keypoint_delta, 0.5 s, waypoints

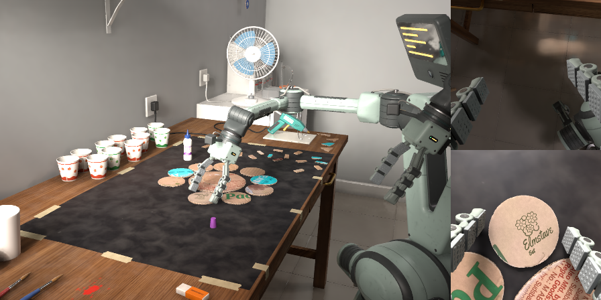R -51 491 1208, -42 85 -31, -59 0 80, 94. L 335 338 881, -49 87 2, 4 0 100, 95. Camera 508, 1 29 96, 100 -2 0

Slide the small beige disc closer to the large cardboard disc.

R502482504504501497500501505 L500500500
